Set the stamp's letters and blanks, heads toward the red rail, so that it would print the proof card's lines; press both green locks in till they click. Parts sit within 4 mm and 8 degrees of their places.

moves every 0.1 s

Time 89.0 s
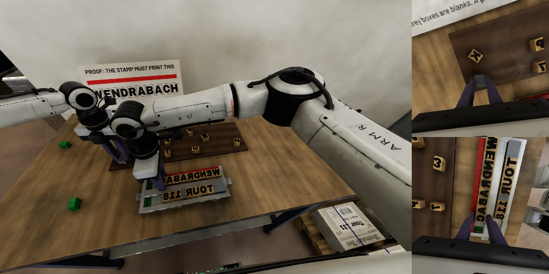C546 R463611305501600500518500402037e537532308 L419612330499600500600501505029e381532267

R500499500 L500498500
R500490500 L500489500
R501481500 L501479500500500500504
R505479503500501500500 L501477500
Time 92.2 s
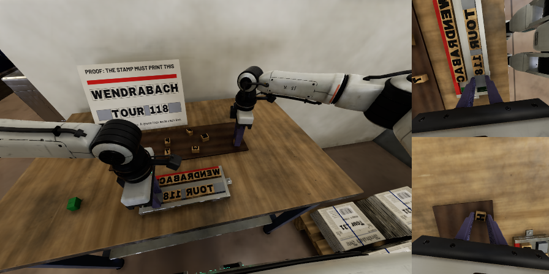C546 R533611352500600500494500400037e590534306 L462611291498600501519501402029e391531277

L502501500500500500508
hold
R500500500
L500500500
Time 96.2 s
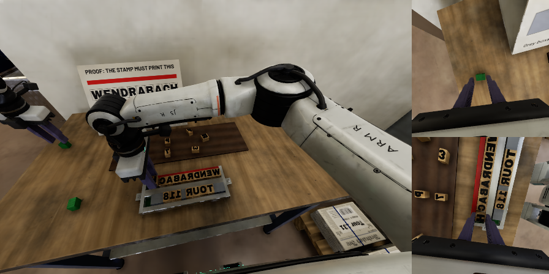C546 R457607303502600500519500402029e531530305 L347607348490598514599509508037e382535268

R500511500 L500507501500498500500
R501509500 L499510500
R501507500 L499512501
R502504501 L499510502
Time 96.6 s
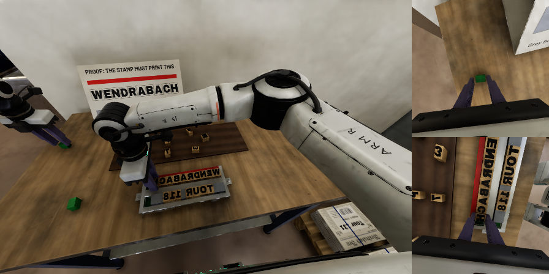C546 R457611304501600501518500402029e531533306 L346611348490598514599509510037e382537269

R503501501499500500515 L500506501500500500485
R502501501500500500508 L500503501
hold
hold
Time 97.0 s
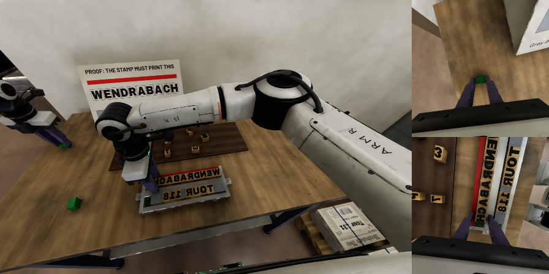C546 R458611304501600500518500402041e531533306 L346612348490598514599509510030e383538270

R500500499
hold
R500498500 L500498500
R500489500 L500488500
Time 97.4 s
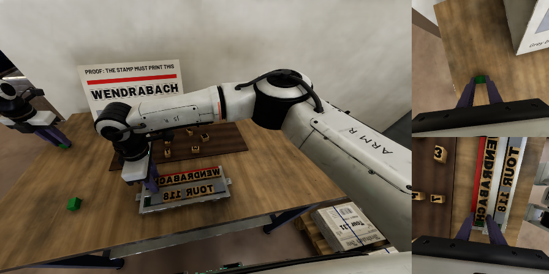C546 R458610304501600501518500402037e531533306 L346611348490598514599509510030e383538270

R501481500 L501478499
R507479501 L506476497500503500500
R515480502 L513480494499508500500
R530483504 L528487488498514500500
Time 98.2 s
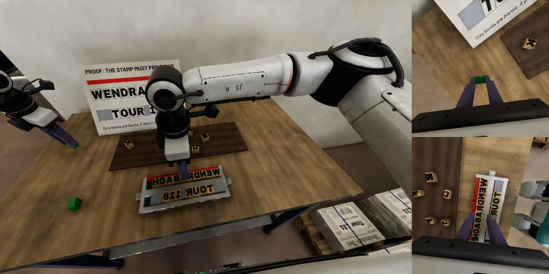C546 R487595308500600501519501402037e558523311 L373599337495599514595509470030e372530253

R562487508 L559497474498522498500
R562487509 L559497475498523498500
R562488509e559496484 L558498475498523498500e498497494
R562490509e557497479 L558499475499522498500
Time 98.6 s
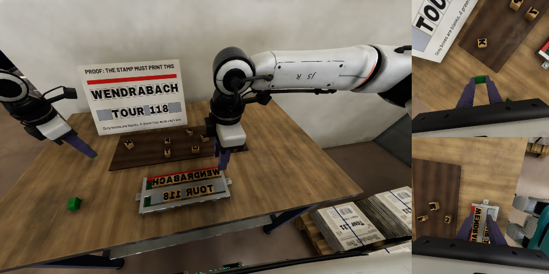C546 R514589312500600501518501402037e586521306 L399598326501599513579507440030e369530248

R561491508499500500500e556501474 L559501474499522498500
R561492508e553505470 L559502474500522499500
R562493509e548506467 L559502475500522499500
R562494509e544507464 L558503475500523498500
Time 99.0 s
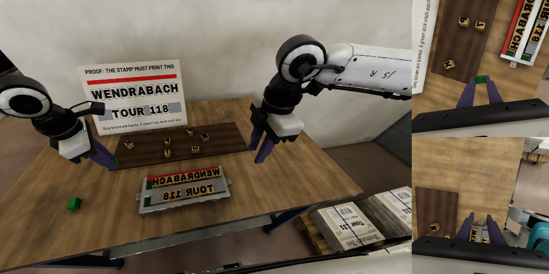C546 R541586316499600501518501402037e610523293 L425599314506599513555507417030e370529249

R562495508e538508463 L558505475500523498500
R558495508 L555505477501522498500
R553496508 L550504479502521498500
R539497506 L536503484501516498500
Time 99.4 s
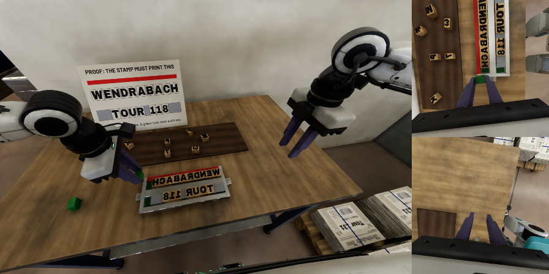C546 R565584319499600500518500402037e625528277 L448601304512599512525509404030e374529258

R523499504 L521502491501510499500
R509499502 L509501496500505500500
L502501499500502500500
R500500500
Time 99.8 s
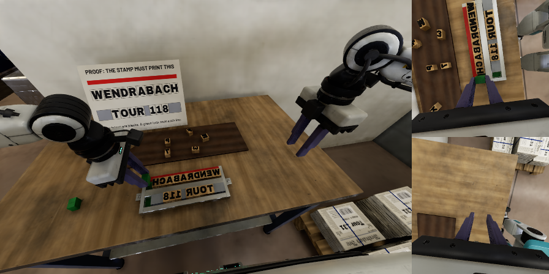C546 R569584320500600500518500402037e627529273 L452601303513598512518509402030e376529261

hold
hold
L500506501
L500512501
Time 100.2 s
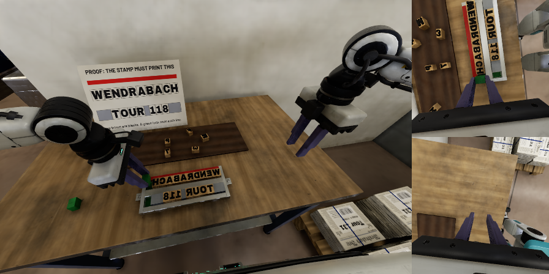C546 R569584320500600500518500402037e627529273 L452603303513599511518509402030e376530261

L500514500500500499500
L500512500
L500509500
L500507500
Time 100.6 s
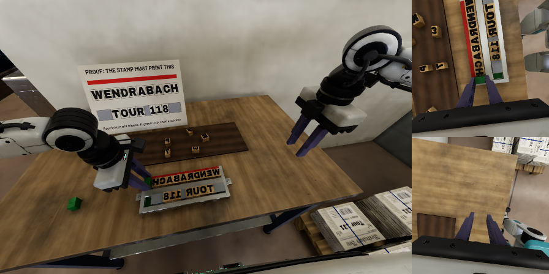C546 R569584320500600500518500402037e627529273 L452608303514598511518509402030e376532261

L500506500
L500504500
L500503500
L500503500
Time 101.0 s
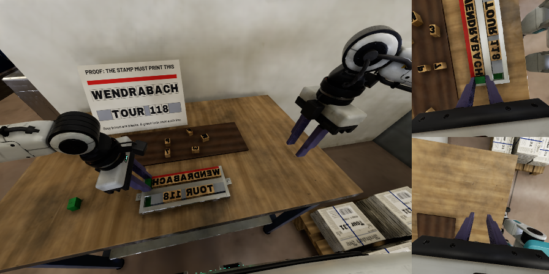C546 R569584320500600500518500402037e627529273 L452609303514598512518509402030e376533261

hold
hold
L500503500
hold
hold
L500504500
hold
hold
L500502500
L500501500
L500499500
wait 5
L500500500500500500514
L500500500500500500507
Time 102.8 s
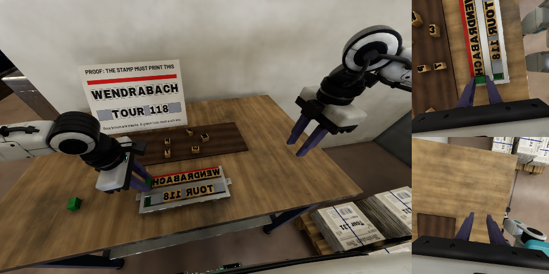C546 R569584320500600500518500402037e627529273 L452609303514598512518509402029e376533261

hold
hold
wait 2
L500499500
L500491500
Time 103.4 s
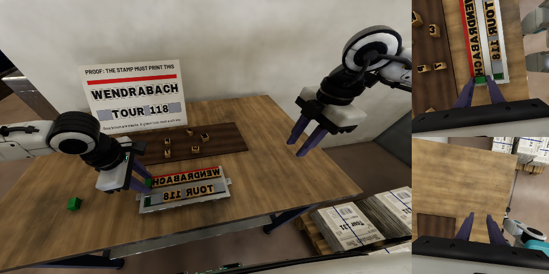C546 R569584320500600500518500402037e627528273 L452609303514598511518509402036e376533261

L499482500e500489498
L494482499499499500500
L486487496498498501500
L470491492498496502500
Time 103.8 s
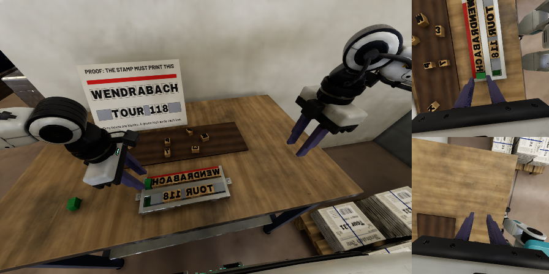C546 R569583320500600500518500402037e627528273 L449602302513599510520508402036e375529258

R500500500 L455493488497495503500
L446495485496494503500
L443497484496494504500
L442500483496494505500
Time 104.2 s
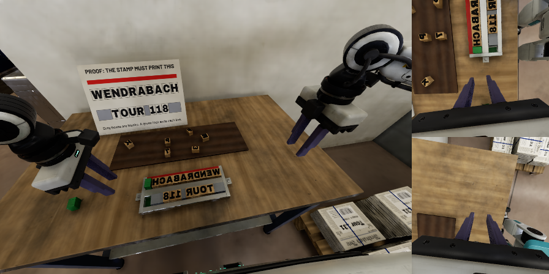C546 R569583320500600500518500402037e627528273 L426599296508599507528504404036e366531240

L442504483496493505500
L444510484496493504500
L450514486496494504500
L464512490497496504500
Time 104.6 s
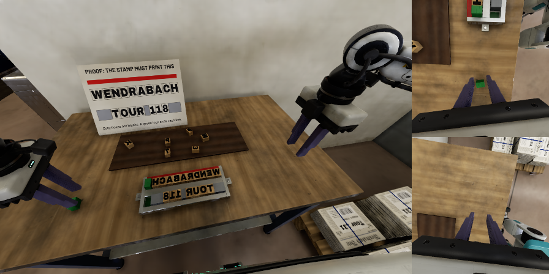C546 R569583320500600500518500402037e627528273 L402603289502600501537501407036e364535223

L480509495498497502500
L491505498
L498501499500500501500
L500500500
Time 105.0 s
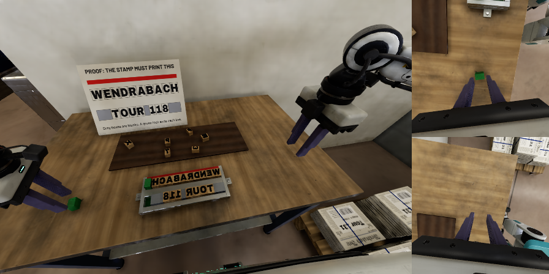C546 R569583320500600500518500402037e627528273 L397605287500600500539500408036e363536220

hold
hold
hold
L501506501
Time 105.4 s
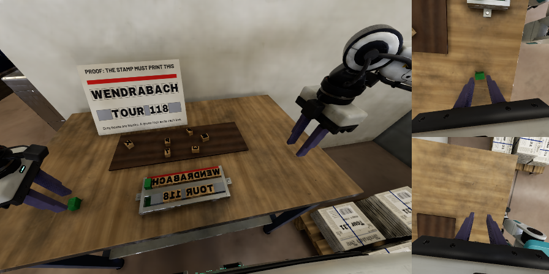C546 R569583320500600500518500402037e627528273 L397606287500600500539500408036e363536220

L501512502
L500514501
L500513500
L500510500
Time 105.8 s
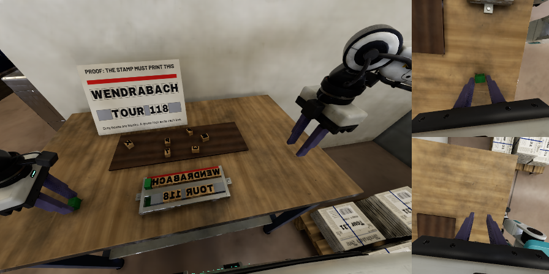C546 R569583320500600500518500402037e627528273 L397612288500600500539500408036e363537221

L500507501500500500485
hold
L500501500
hold
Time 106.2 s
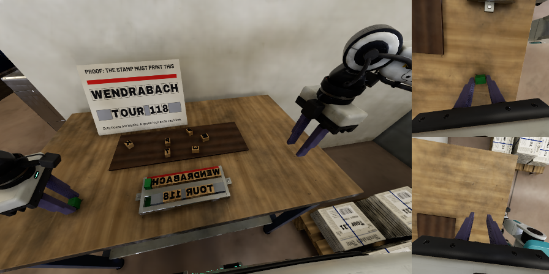C546 R569583320500600500518500402037e627528273 L397613288500600500539500408029e363537221

hold
hold
L500498500
L500488499
L501478500500500500504
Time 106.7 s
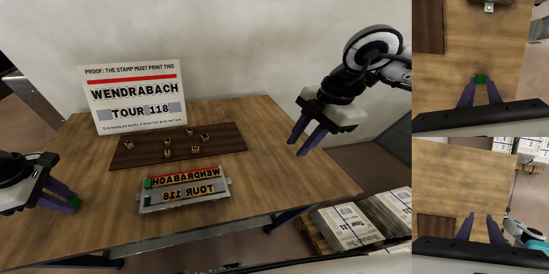C546 R569583320500600500518500402037e627528273 L397611288500600500539500408029e363537221

L506475501
L515477501500502500500
L531483501500504500500e502491518
L546490501500505500500e504488530
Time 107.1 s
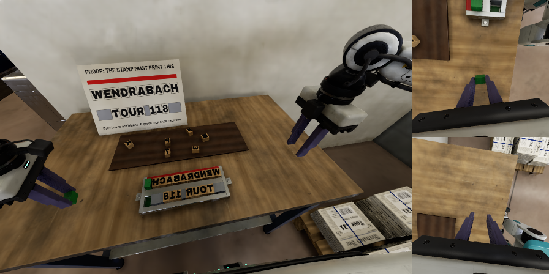C546 R569584320500600500518500402037e627529273 L404602288500600500537500407029e364535225

L556494502500506500500e506488540
L560496502500506500500e512488549
L562499502500506499500
L561502501500506499500
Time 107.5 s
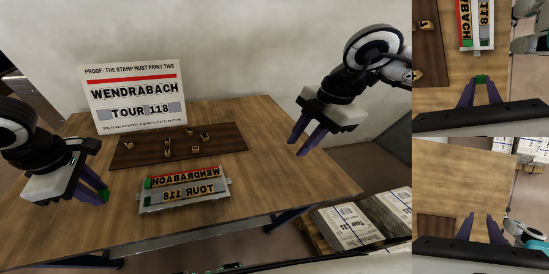C546 R569583320500600500518500402037e627528273 L430599289499600500528501404029e369528246

L558505501499506499500
L552506501499506498500
L537505501500505498500
L521503501e514497517
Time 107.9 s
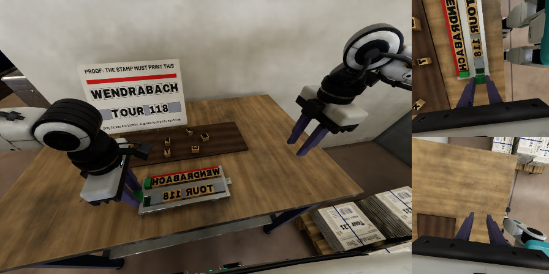C546 R569583320500600500518500402037e627528273 L452601289499600500520500402029e381527267

L509501501500501499500
hold
hold
L500500500
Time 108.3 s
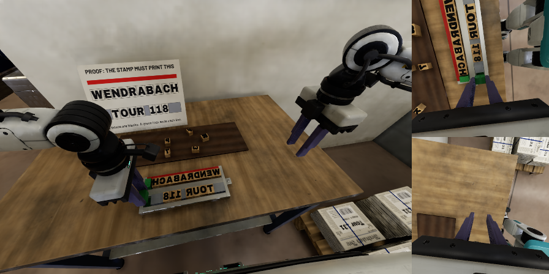C546 R569584320500600500518500402037e627528273 L454602289500600500519500402029e382526268

L500502500
L501508500501500501500
L501513500501499502500
L501514500501500502500
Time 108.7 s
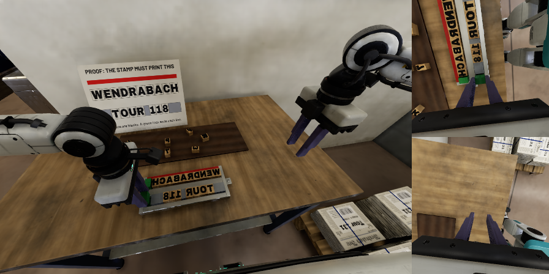C546 R569584320500600500518500402037e627528273 L454605289498600500519501402029e383528270

L500512500
L500509500
L500507500
L500505500
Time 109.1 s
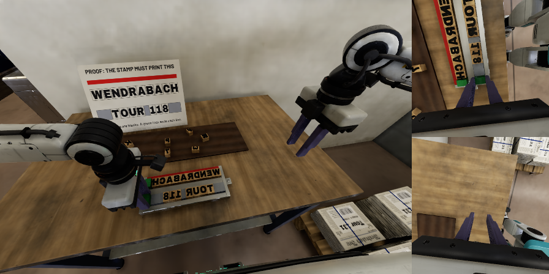C546 R569584320500600500518500402037e627528273 L454609290498600501519501402029e384530271

L500503500
L500503500
L500504500
hold
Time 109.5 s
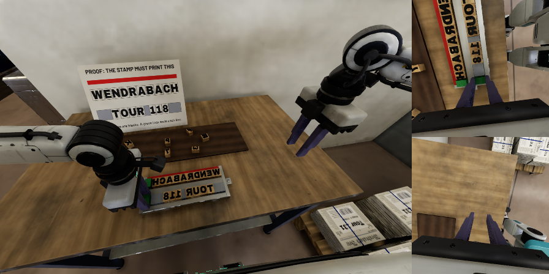C546 R569584320500600500518500402037e627528273 L454610290498600501519501402029e384530271

hold
L501502500
L501501500
L501499500
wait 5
L501500500500500500514
L501500500500500500508
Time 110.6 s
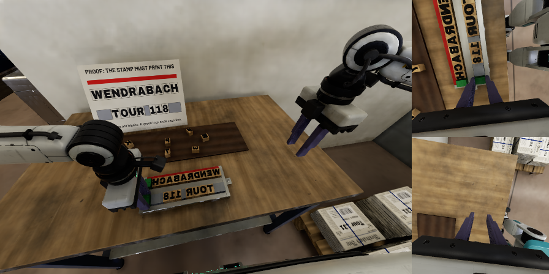C546 R569584320500600500518500402037e627528273 L454610289498600501519501402029e384530271

hold
hold
hold
hold
L500498500
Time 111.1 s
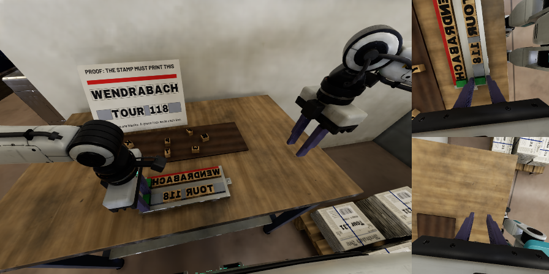C546 R569584320500600500518500402037e627528273 L454610289498600501519501402037e384530271

L500490500
L499482500
L493479501
L485478503
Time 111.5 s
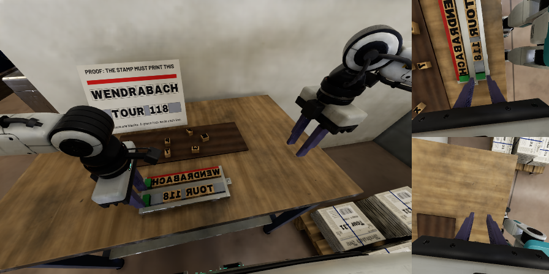C546 R569584320500600500518500402037e627528273 L452602290498600501519501402037e383527269

L469476507
L453473511499499499500e473493459
L444473513
R500500500 L441475513
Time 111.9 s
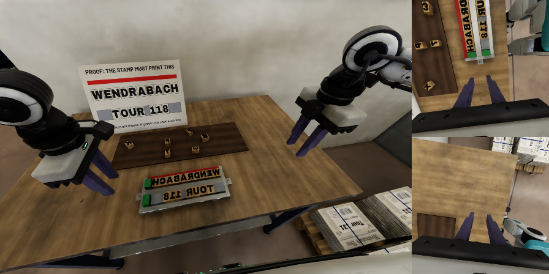C546 R569584320500600500518500402037e627529273 L431591295499600500520500402037e372525253

L443479513500500500500
L449484512
L463490509500500500500
L479494505
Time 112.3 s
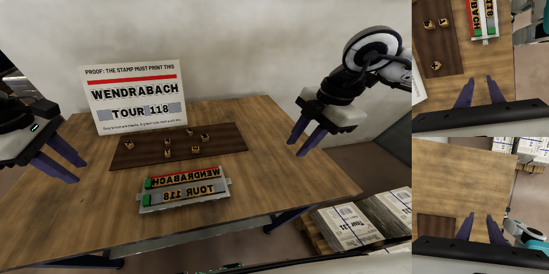C546 R569584320500600500518500402037e627529273 L412584299501600500520500402037e367528240

L491497502
hold
hold
L500501501
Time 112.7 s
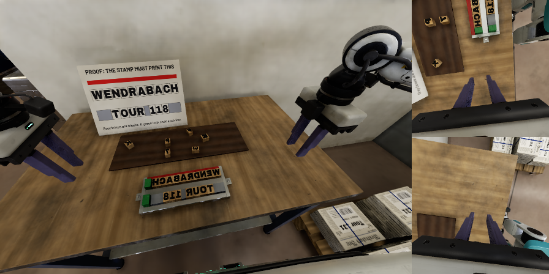C546 R569584320500600500518500402037e627529273 L411584299500600500520500402037e367528239

hold
hold
hold
hold
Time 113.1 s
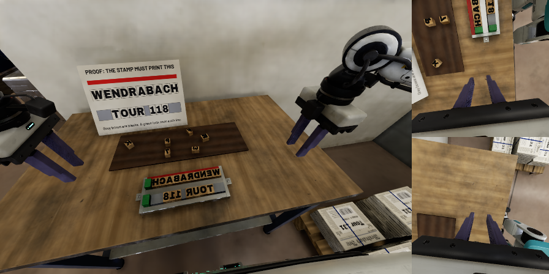C546 R569584320500600500518500402037e627529273 L411584299500600500520500402037e367528239

hold
hold
hold
hold
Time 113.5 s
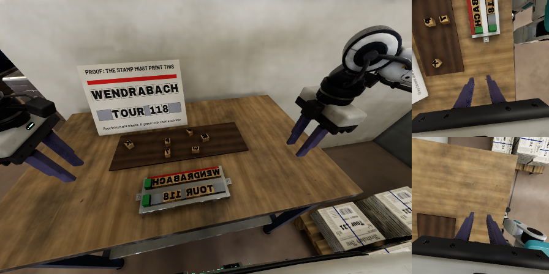C546 R569584320500600500518500402037e627529273 L411584299500600500520500402037e367528239

done
